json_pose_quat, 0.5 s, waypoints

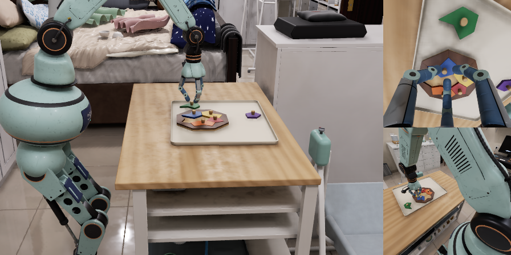R 473 65 78, 1 -2 -100, 98 -17 1, 26, tips 0 -21 147, 18 10 146, -18 11 147. Base. Camera 368 -1632 661, 5 92 -39, 100 -5 1
{"arm": {"position": [0.473, 0.065, 0.078], "rotation": [0.011, 0.766, 0.643, -0.003], "gripper": 0.026, "thumb": [0.000, -0.021, 0.147], "index": [0.018, 0.010, 0.146], "middle": [-0.018, 0.011, 0.147]}, "base": [0.000, 0.000, 0.000]}

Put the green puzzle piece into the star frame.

{"arm": {"position": [0.473, 0.158, 0.070], "rotation": [-0.001, 0.684, 0.730, 0.002], "thumb": [0.000, -0.020, 0.146]}}
